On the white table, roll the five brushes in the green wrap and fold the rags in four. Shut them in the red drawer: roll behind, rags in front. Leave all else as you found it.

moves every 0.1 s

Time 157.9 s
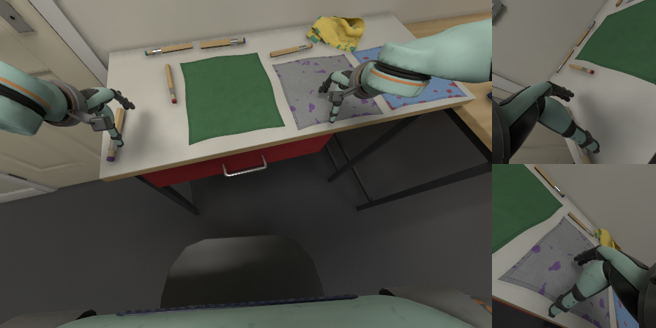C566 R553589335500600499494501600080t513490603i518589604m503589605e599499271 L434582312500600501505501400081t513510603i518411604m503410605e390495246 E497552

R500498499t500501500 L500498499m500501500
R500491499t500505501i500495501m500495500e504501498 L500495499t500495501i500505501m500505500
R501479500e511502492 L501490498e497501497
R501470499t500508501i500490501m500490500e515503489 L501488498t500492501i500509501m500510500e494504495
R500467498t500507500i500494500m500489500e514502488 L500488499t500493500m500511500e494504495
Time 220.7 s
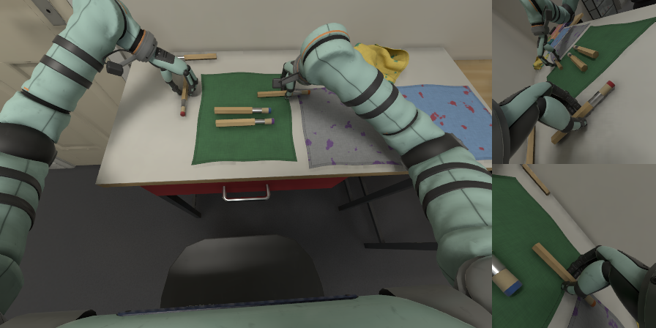C566 R529594350500600502490498600014t513525605i518551606m503551606e592577291 L458594347503600500400503495014t512475605i518448605m503448605e403568286 E497552

Rt501507498i500495498m500497498 Lt501487497i500508498
Rt501512497i499493498m500495498
Ri499493498 L500500499t501489497m501504498
Lm501504498
Rt501511497i500493498
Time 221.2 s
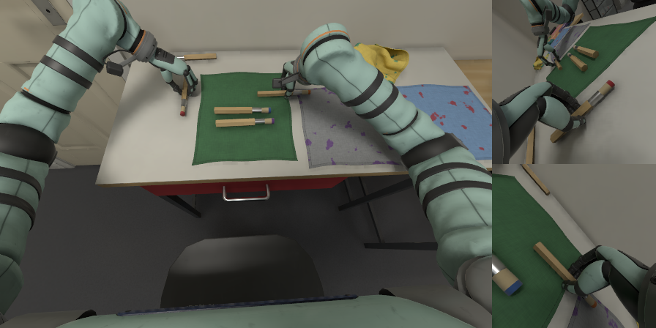C566 R529594350500600501490498600010t513527604i517550605m503550605e592577291 L458594347504600500400504495010t513472604i518449605m504449605e403568286 E497552

hold
hold
R500496499 L501496499
R500493499 L501493499
R501491499t501510497 L500491499
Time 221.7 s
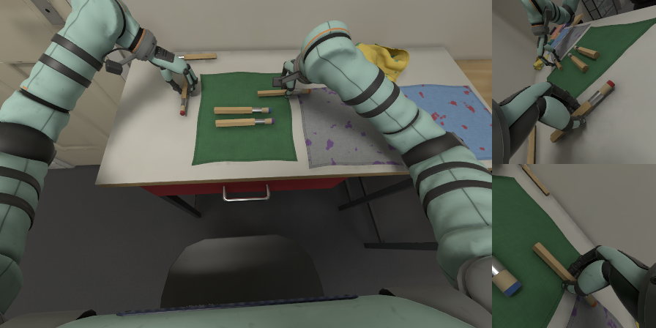C566 R529593350500600501490498600010t513527605i518549605m503550605e592576291 L458593347504600500400504495010t513472604i518449605m504449605e403567286 E497552

R500491498i499494498 L500491498
R500492498 L500491498
R500492498t501509497i500495498 L500492499
R499492499 L501492499
R499492499 L501492499
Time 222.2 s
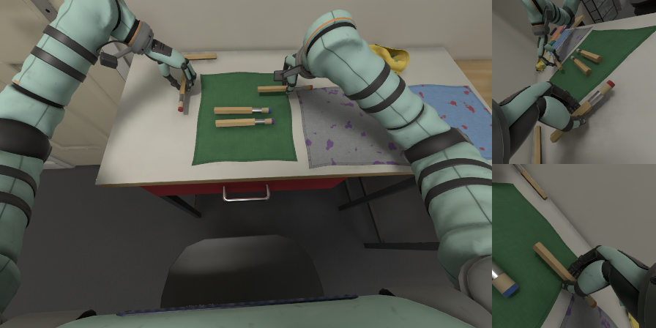C566 R529589350500600502490498600010t513526604i518549605m503549605e592574292 L458589347504600500400504495010t513472604i518449605m504449605e402565287 E497552

Rt500511497i499494498 L500494499
R500497499i499493498m501496499
Rt501512497
hold
R499498498t501511497i500494498
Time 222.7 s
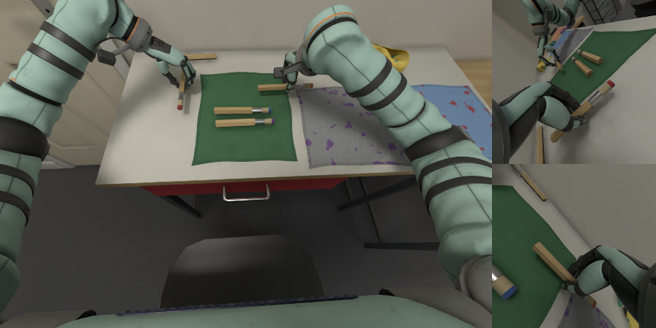C566 R528588350500600502490498600010t513527605i518549605m504549605e592574293 L458588347504600500400504495010t513472604i518449605m504449605e402564287 E497552

R491498493t501509497
R483497488501501500500t500508498i500495499m500497499
R480496486t500507498i500496499
R480496485500501500500
R479495485t501506499i499497499 Li499508497m500505498
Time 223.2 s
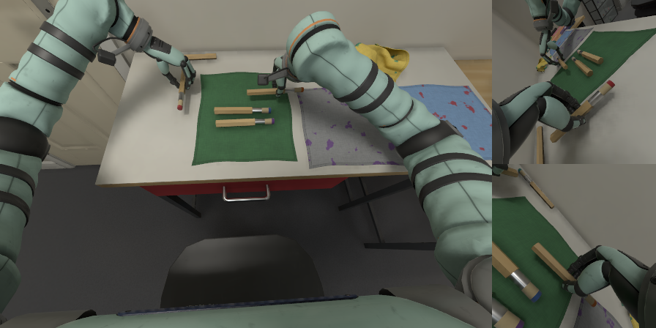C566 R520587344500600502492498600010t513526605i518549606m504549606e587573295 L458588347504600500400504495010t513472604i518449605m504449605e402564287 E497552

R477495484m500498499
R477496484500501500500t501505499i500498499
R478497485t500505499e480500506
R482498488t500504499m500499500
R486499490499501500500i500499500
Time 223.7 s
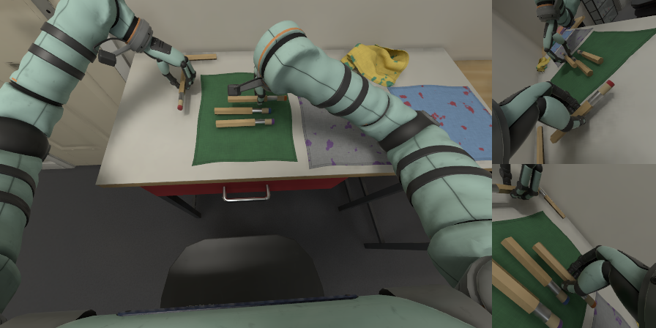C566 R509587337500600502493498600011t513526605i518550605m504549605e578572299 L458588347504600500400504495010t513472604i518450605m504449605e402564287 E497552

R487499490
R487499489
R487499489t500503499
R487499489
R487500488500501500500
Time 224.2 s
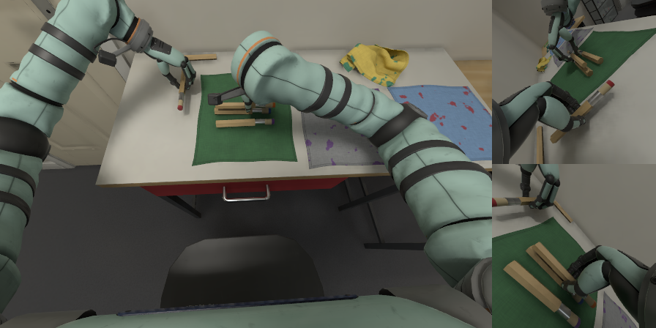C566 R501587332500600502494498600012t513526605i518550606m504550606e572570301 L458588347504600500400504495010t513472604i518450605m504449605e402564287 E497552

R489499489
R494500492t500505499i500497499
R498501496m500498499
R500501498t500506499i499496499
R501501498m500497499
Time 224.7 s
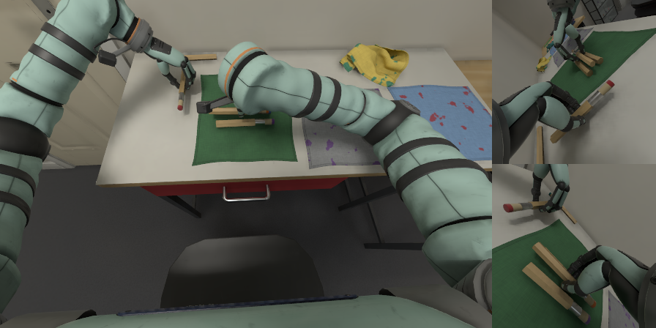C566 R498588329500600502495498600011t513526605i518550606m504549606e569569302 L458588347504600500400504495010t513472604i518450605m504449605e402564287 E497552

R501501498
R501501499t500505499i500498499m500498499
Rt500504499
R501499498
Rt500503499m500499500
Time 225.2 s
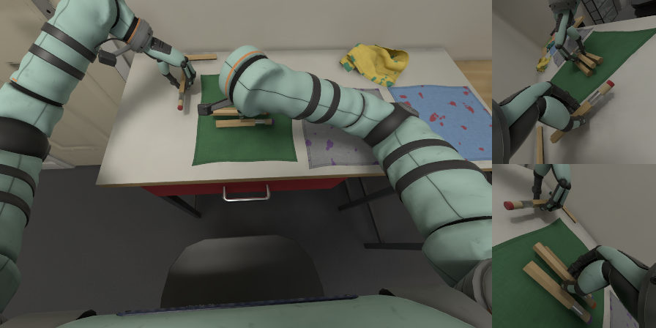C566 R498589329500600502495498600011t513526605i518550605m504549605e569570302 L458588347504600500400504495010t513472604i518450605m504449605e402564287 E497552

Ri500499500
Rt500504499i500498500
R501498499t500505499
R502498500500499500500t500504499
R502499499t500501500i500499500m500499500
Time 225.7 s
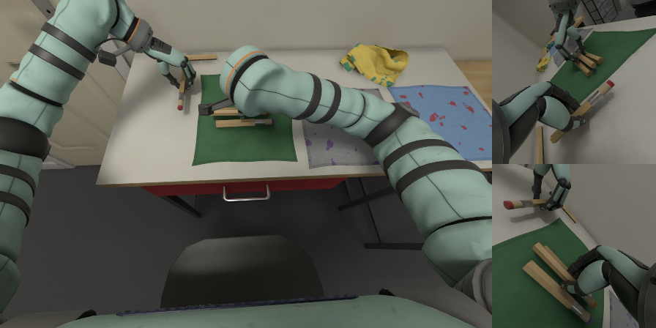C566 R498589329500600501494499600011t513526605i518550606m504549606e570570302 L458588347504600500400504495010t513472604i518450605m504449605e402564287 E497552

Rt500499500i500501500m500501500
Rt500498500i500502500
Rt500498500i500503500m500502500
Rt500497500i500503500m500503500
Rt500496500i500506500m500507500
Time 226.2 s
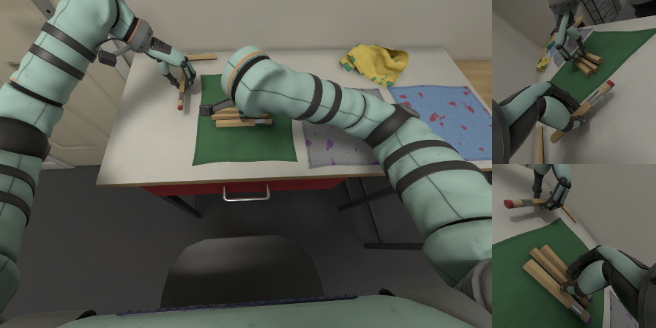C566 R498590329500600501494499600016t513523605i518553606m504551606e570571302 L458588347504600500400504495010t513472604i518450605m504449605e402564287 E497552

Rt500498499i500504499
Rm500504499
Rt500501500
hold
hold
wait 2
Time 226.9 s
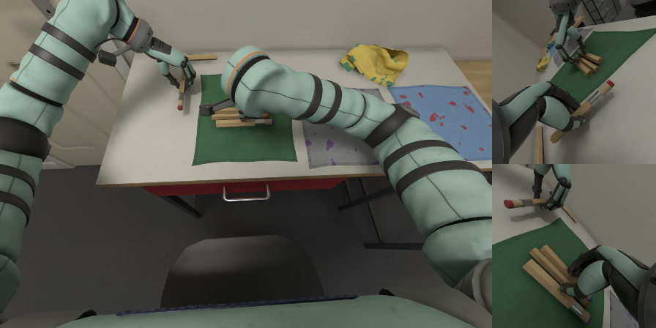C566 R498590329500600502494498600022t513522605i518557605m504557605e570571302 L458588347504600500400504495010t513472604i518450605m504449605e402564287 E497552

R501493499 Lt502491498i500507498
R501488499
R501487498
R503487498t500498499i500502500m500501500
R518489500 Lt501492497i499505498
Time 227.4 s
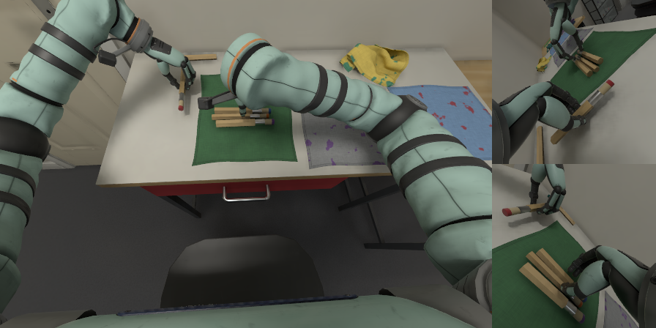C566 R499585329500600502494498600023t513522605i518557605m504557605e570566303 L458588347504600500400504495010t513473605i518450605m504450605e402564287 E497552

R534492501t500497500i500502500m500502500 Lm500503498
R542492501i500502500m500502500 Lt500494498i500504498
R543491500499500500500t500497500i500503500m500504500 Lt500492498i500506498
R542493500t500497500i500503500e536503484 Lt500490498i500507498m500503499
R542495501499501500500e534507481 Lt500490497
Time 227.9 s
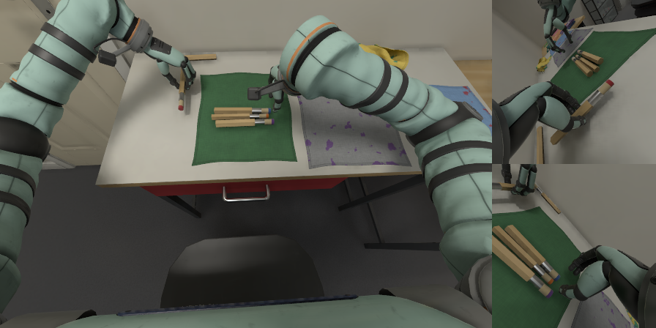C566 R520581330499600501494499600030t513518604i518561605m504561605e590565297 L458588347504600500400504495010t513473605i518450605m504450604e402564287 E497552

R543495501t500497500i500503500m500503500e534506479
R545494501499501499500t500497500e533504476 Lt501490497
R545493500t500496500i500504500m500503500e531502475
R541492499e528501476
R525495499
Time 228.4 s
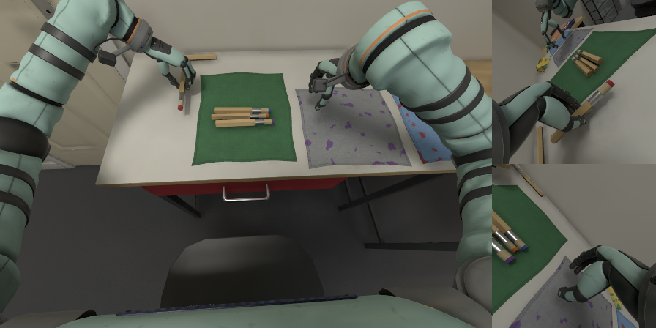C566 R544578331499600500495500600039t513513604i518565605m504565605e608567284 L458588347504600500400504495010t513472604i518450605m504449605e402564287 E497552

L500498499
hold
hold
hold
hold
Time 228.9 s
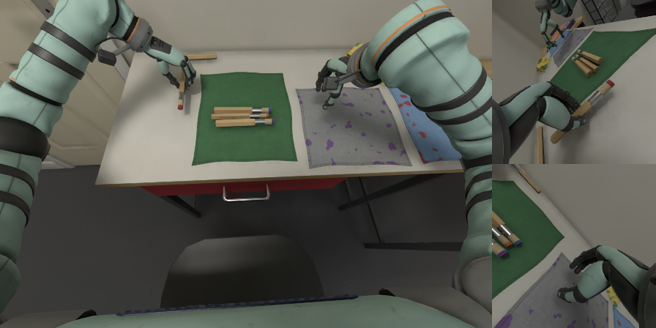C566 R546578331500600500495500600040t513513604i518566605m504565605e610566282 L458588347504600500400504495010t513472604i518450605m504449605e402564287 E497552

L503496497501496500500
L506493495501492500500
L506492494500491500500
L506493495500491499500
L507493495500491499500
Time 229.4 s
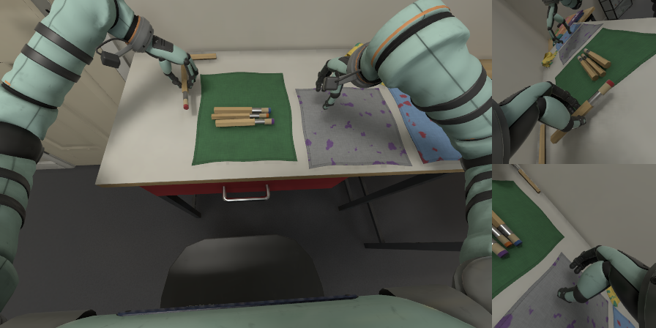C566 R546578331500600500495500600040t513513604i518566605m504565605e610566283 L461585345504600501402504482010t513472604i518450605m504449605e400564285 E497552

L508493495500491500500
L510495494500489500500
L512497493500487500500
L513498492500486500500
L513499492500485499500e501504499
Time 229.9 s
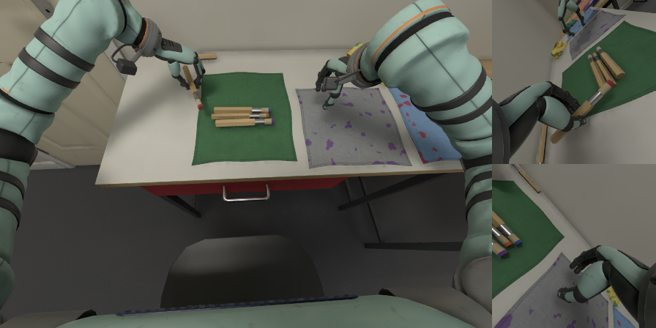C566 R546578331500600500495500600040t513513604i518566605m504565605e610566283 L467584342503600502408503461010t513472604i518450605m504449605e398564284 E497552

L513499493500485499500e502504499
L513499493500486500500e503502501
L513499493500486500500
L514499494500485500500
L514498494500486500500
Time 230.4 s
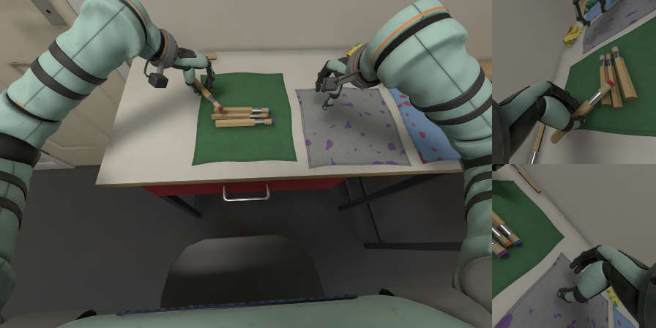C566 R546578331500600500495500600040t513513604i518566605m504565605e610567283 L474584340502600503423504436010t513472604i518450605m504449605e399565285 E497552

L514498493500486500500
L513498494500485500500
L512498494500485500500
L513499493500486500500
L514499494501486500500
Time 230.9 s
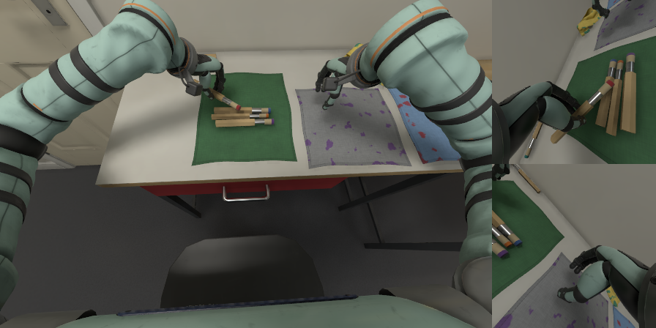C566 R546578331500600500495500600040t513513604i518566605m504565605e610567283 L482584337501600503443503418010t513472604i518450605m504449605e403562288 E497552

L513498494500486500500
L513497493500485500500
L513497493500485500500
L514498492500486500500
L512499492500487500500
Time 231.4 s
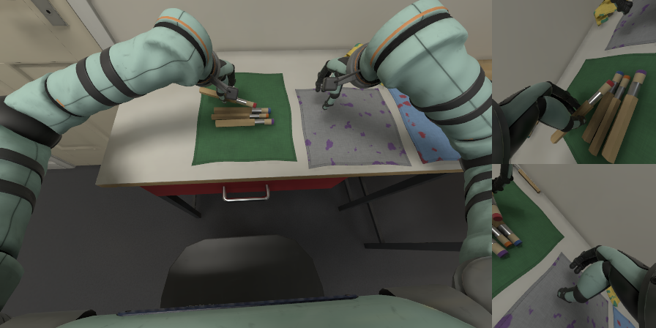C566 R546578331500600500495500600040t513513604i518566605m504565605e609566283 L490584334500600503468503405010t513472604i518450605m504449605e411559293 E497552

L510499493500489500500
L510500494500490500500
L509500494500489500500
L509500494500489500500
L509500494500489500500
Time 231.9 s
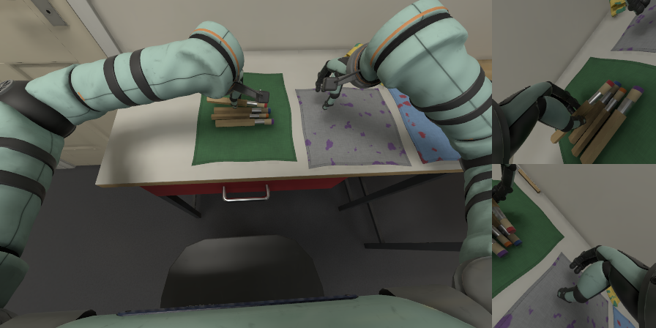C566 R546578331500600500495500600040t513513604i518566605m504565605e609567283 L495585331500600503489503401010t513472604i518450605m504449605e419556297 E497552

L509500494500489500500
L509501494500490500500e516498504
L505502496
L501503498500498500500
L499503499
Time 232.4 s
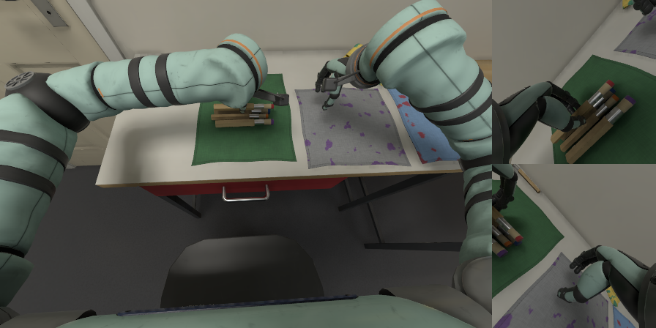C566 R545579331500600500495500600040t513513604i518566605m504565605e609567283 L499587330499600503503503400010t513472604i518450605m504449605e425554299 E497552

L499503500
L499503500
L499503499
hold
hold
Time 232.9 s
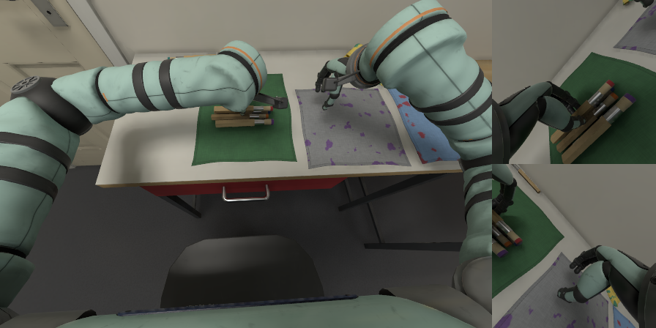C566 R545579331500600500495500600040t513513604i518566605m504565605e609567283 L499589330499600503503503400010t513472604i518450605m504449605e425556299 E497552

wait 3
L499499499
L499500498501499500500t500493498i499506498
Lt500498499i500502499m500501499
Lt500501500i500499500m500499500
Lt500501500i500498500m500498500
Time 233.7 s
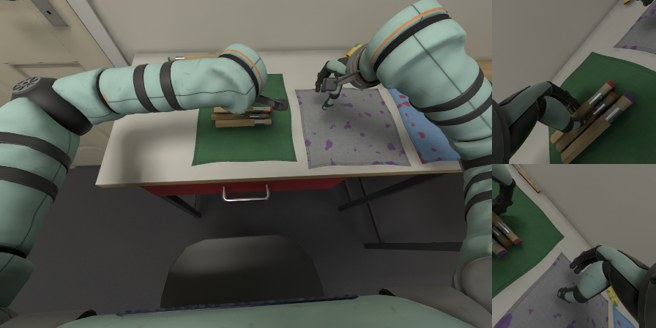C566 R545579331500600500495500600040t513513604i518566605m504565605e609567283 L499589330499600504504504400013t513474605i518449605m504449605e425556299 E497552

Lt500501500i500498500m500498500
Lt500502500i500497500m500497500
Lt500503500m500497500
Li500497500
hold
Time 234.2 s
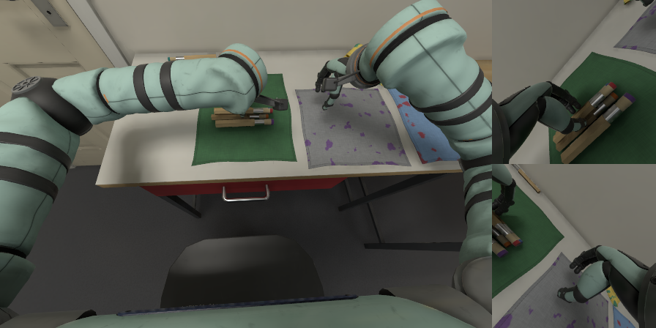C566 R545579331500600500495500600040t513513604i518566605m504565605e609567283 L499589330499600504504504400019t513477605i518445605m504445605e425556299 E497552

hold
hold
hold
hold
L499494499
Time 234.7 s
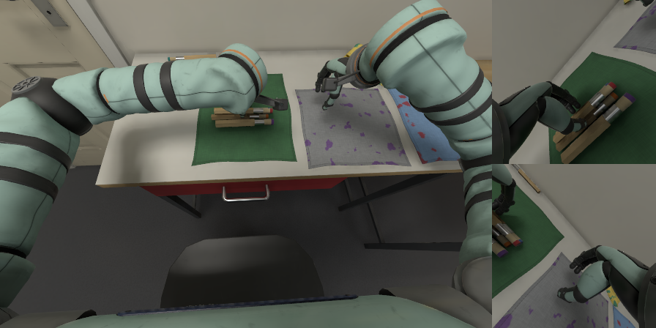C566 R545579331500600500495500600040t513513604i518566605m504565605e609567283 L499589330499600504504504400020t513477605i518444605m504445605e425556299 E497552

L499490498
L499489498
L499489499
L499488499
L498489501t500501500i500499500m500499500
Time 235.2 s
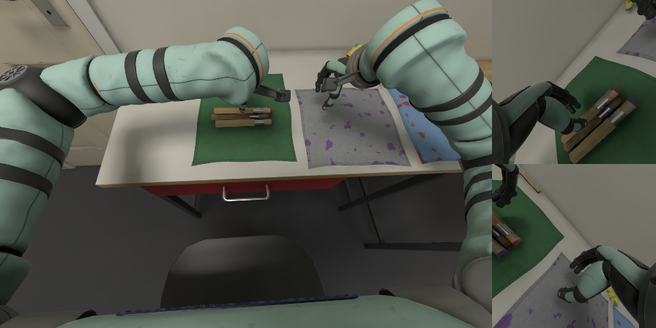C566 R545579331500600500495500600040t513513604i518566605m504565605e609567283 L499584330499600504504504400020t513477605i518444605m504445605e425552299 E497552

L489493513
L480496526i500499500m500498500
L475496532500499499500t500501500
L473495534t500502500i500499500
L474494534500499500500
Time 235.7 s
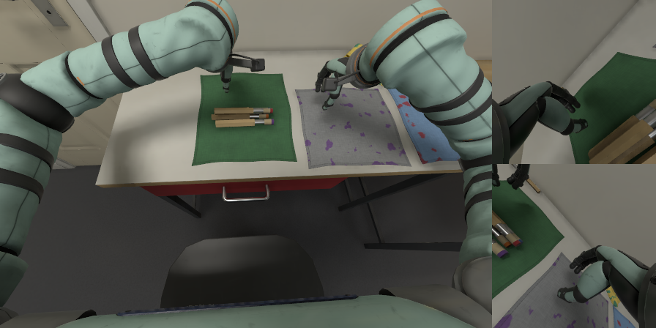C566 R546579331500600500495500600040t513513604i518566605m504565605e609567283 L487582346499600503505503400023t512479605i518443605m504443605e419553297 E497552

R500498498 L475493533i500498500m500498500
L475494532501499500500
L474495532
L477500528501499500500
L481505524
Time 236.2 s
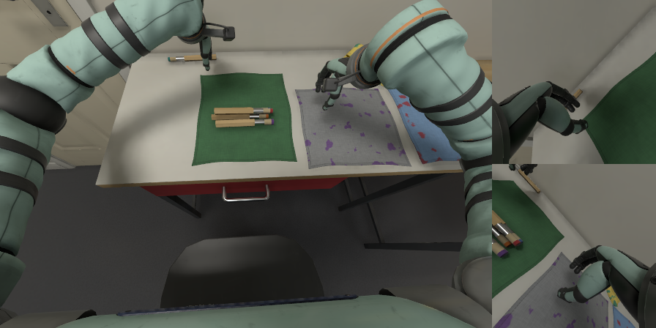C566 R546579331500600500495500600040t513513604i518566605m504565605e610567282 L474581363499600503507503400026t512479605i518441605m504441605e415553296 E497552

L482507524
L481507525
L481508526501499500500
L480508525
L479507524
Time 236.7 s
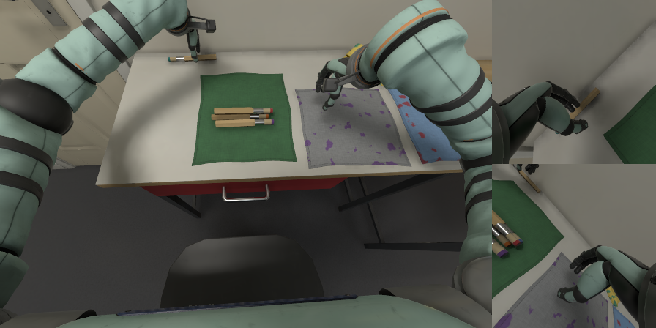C566 R546579331500600500495500600040t513513604i518566605m504565605e610567282 L464586378499600503507503400026t512480605i518441605m504441605e417555296 E497552

L480507522501499500500
L488504513
hold
hold
hold
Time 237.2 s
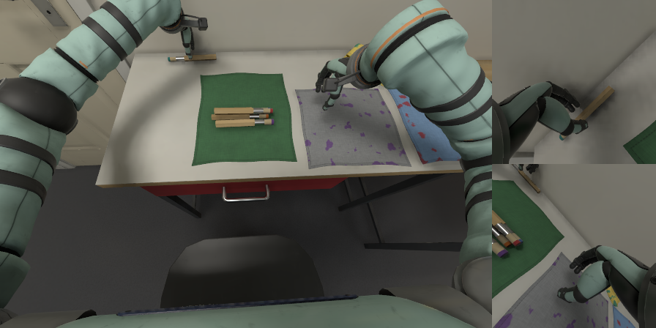C566 R546579331500600500495500600040t513513604i518566605m504565605e610567282 L459588383499600503508503400026t512480605i518441605m504441605e419555297 E497552

L499501500
L497504502501500500500
L497505503
L497506503501500500500
L497506503
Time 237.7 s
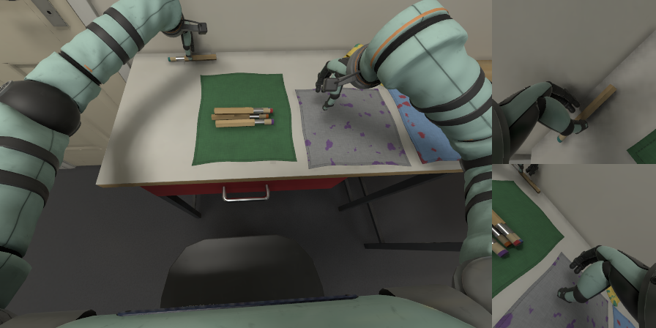C566 R546578331500600500495500600040t513513604i518566605m504565605e610567283 L458591385499600505508505400025t512480605i518441605m504443604e419556297 E497552

L497506503m500498501
L498506502500500500500
L498506502m500495501
L499505501
L499505501m499493501
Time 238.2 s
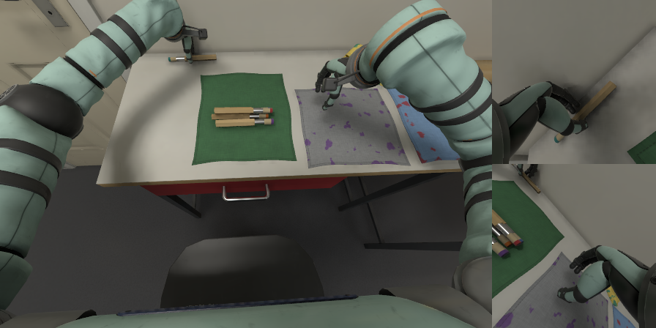C565 R546579331500600500495500600040t513513604i518566605m504565605e609567283 L458593386499600507508507401024t512480605i518441605m504445605e419558297 E497552

L499504501m499493501
L499504501t500497500i500502500m500500501
Lt500495500i500504500m500504501
Lt500495500i500504500m500504500
Lt500495500i500505500m500503500
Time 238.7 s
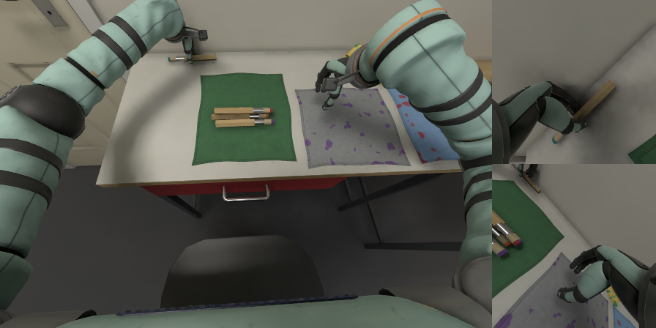C566 R546579331500600500495500600040t513513604i518566605m504565605e609567283 L458594386499600506508506401018t512477605i518445605m503449605e420558297 E497552

Lt500494500i500505500
Li500505500m500501500
Lt501496498i500501499m500502499
Lt501492497i499502498m500503498
Lt501489496i499504498m500504498
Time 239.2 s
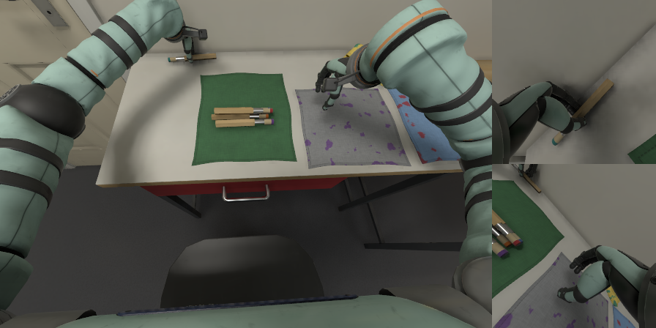C566 R546579331500600500495500600040t513513604i518566605m504565605e609567283 L458594386499600505508505400013t513474604i518449604m503450605e420558297 E497552

hold
hold
L499497498t501492498m500504499
L499494498
L499492498t500492498i500505499m501505498
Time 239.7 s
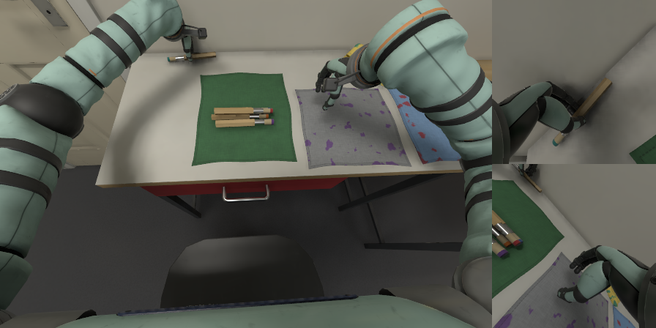C566 R546579331500600500495500600040t513513604i518566605m504565605e610567282 L458593386499600505508505400011t513473604i517449605m503450605e419557297 E497552

L500491498
L500490497
L500491497
L500492498
L500492499
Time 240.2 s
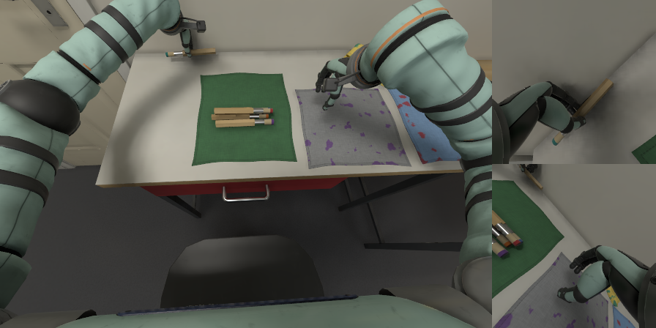C566 R546579331500600500495500600040t513513604i518566605m504565605e610567282 L458589385499600505508505400011t513473604i517449605m504450605e419556297 E497552

L500494499
hold
hold
hold
L504495489501501500500
L509492480502502500500
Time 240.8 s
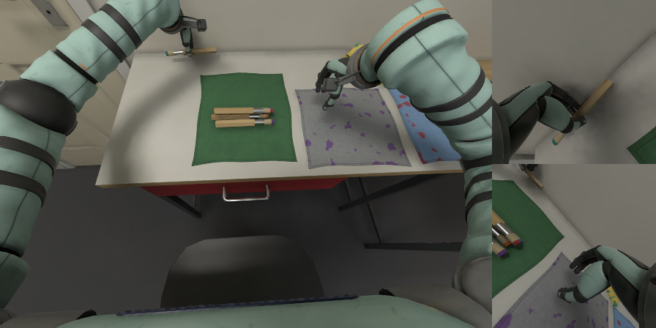C566 R546579331500600500495500600040t513513604i518566605m504565605e610567282 L459587382499600506507507400011t513473604i517449605m504450605e418555296 E497552

L510491478502502500500
L512492478501502500500
L517495473502502500500
L522497468504502500500
L522497466505502500500
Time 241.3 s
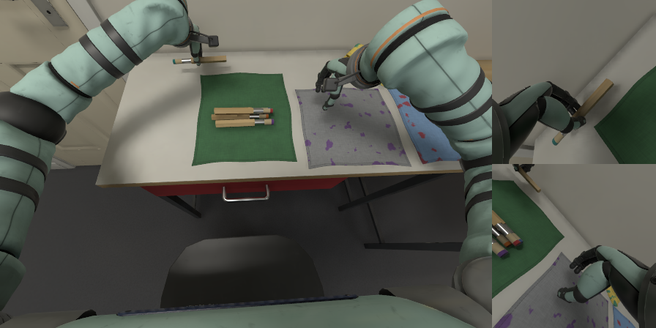C566 R546579331500600500495500600040t513513604i518566605m504565605e610567282 L469585369499599513503513401011t513473604i517449605m504450605e412558294 E497552

L521497466505501500500
L522496467505501500500
L523496468504501500500e502503501
L524496468504501500500
L524496468504501500500t499492498m500505498
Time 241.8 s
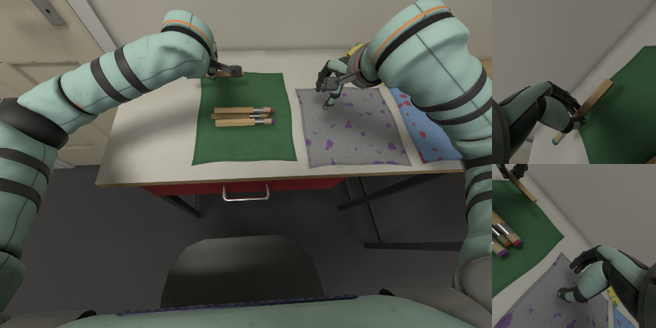C566 R546578331500600500495500600040t513513604i518566605m504565605e610566282 L481583352499597523502523403011t513473604i517449605m504450605e412561293 E497552

L524497467505502500500
L524498467505502500500
L524497468505501500500
L522496470505501500500
L517498474504501500500
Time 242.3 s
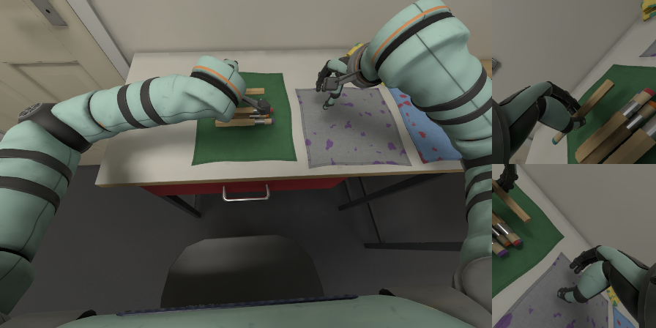C566 R546578331500600500495500600040t513513604i518566605m504565605e609566283 L494582335500595533499533405011t512473604i517450605m504450605e419565295 E497552

L510500478503500500500
L507501480502500500500e508505500
L506501481502500500500e507505500
L506502482503500500500e508507499
L506503484503500500500
